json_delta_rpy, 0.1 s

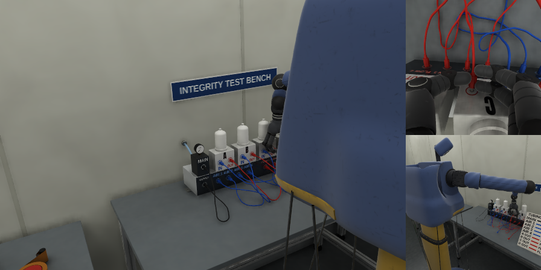R 752 -471 142, 7 0 -100, 13 99 1, 5, tips 0 -15 158, 15 11 159, -15 14 160. Base. Camera -361 719 799, 79 -52 -32, -57 -82 -6

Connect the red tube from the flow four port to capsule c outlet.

{"arm": {"position": {"x": 1.4, "y": 0.0, "z": 0.5}, "grip": 0.00}}
